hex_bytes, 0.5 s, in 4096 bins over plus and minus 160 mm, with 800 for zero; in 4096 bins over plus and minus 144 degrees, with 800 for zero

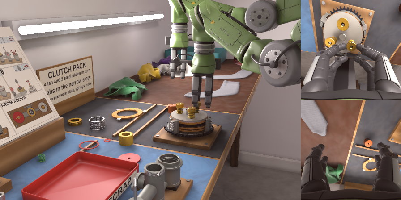R 107 250 1184, -1 100 0, -14 0 -99, 126, tips 18 -74 147, 18 74 147, -18 74 147, -18 -74 147. L 155 287 904, 0 100 0, 26 0 97, 22, tips 18 20 146, 18 -18 147, -18 -15 146, -18 15 146. Base. Camera 391, 0 29 96, 100 1 0

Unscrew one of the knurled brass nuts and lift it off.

8008008008008008000008008008008008008008008008008008008008758CC7FE8037FF4A8FAF7FE72F7B180090F7868008DD796800721795800800800
